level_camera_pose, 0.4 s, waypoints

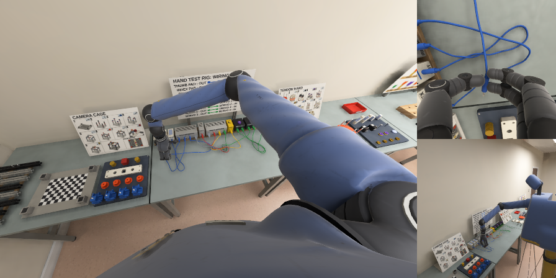R -277 820 501, 0 100 0, -1 0 -100, 3, tips 0 -14 158, 15 10 160, -15 12 160. Base. Head -12 52. Camera 882, 0 79 61, 100 0 0
R431705375500600500499500400003t500500500i500500500m500500500 B500500500 E500500

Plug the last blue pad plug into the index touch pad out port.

R423704377500600500481500402000t500503499i500497499m500496499
